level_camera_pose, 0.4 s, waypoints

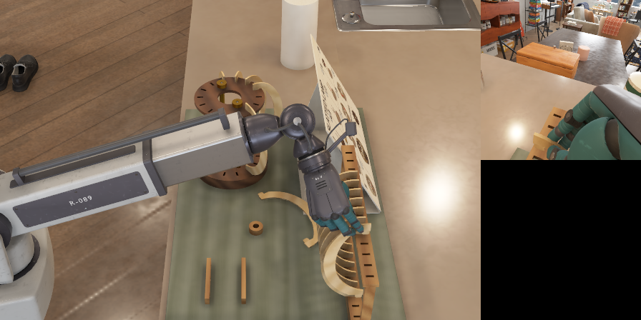R 207 1029 1010, 48 87 0, -1 0 -100, 0, tips 16 41 121, 24 56 121, 6 56 122, -8 29 64, -17 31 57. Base. Camera 2233, -1 65 76, 100 1 0
R552757502548587500499500400000t500500500i500500500m500500500r500500500l500500500 B500500500

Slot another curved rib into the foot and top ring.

R552756502549587499499500400000t501509497i498496499m499494497r499500498l501500501
